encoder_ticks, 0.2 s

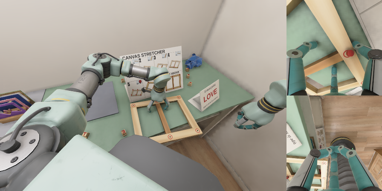R joints 94 48 -99 101 -119 99 7, 504 -267 952, 0 1 -100, -96 -26 -1, 0, tips 0 -6 146, 4 3 147, -5 3 147. L joints 83 32 -99 99 -127 94 79, 494 142 868, 0 0 -100, 79 62 0, 100, tips 0 59 147, 50 -29 147, -50 -29 147. Torso joints 388. Base. Head 27 48. Camera 97 35 1420, 59 30 -75, 45 -89 0
3114,2597,918,3196,690,3176,2126,0,0,-6,146,4,3,147,-5,3,147,2990,2411,923,3178,607,3117,2943,100,0,59,147,50,-29,147,-50,-29,147,388,0,0,2048,2354,2595

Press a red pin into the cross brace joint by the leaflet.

3114,2597,918,3197,690,3176,2126,48,0,23,124,-31,-18,110,32,-18,109,2995,2414,924,3173,613,3119,2933,99,0,58,147,50,-29,147,-50,-29,147,388,0,0,2048,2354,2595
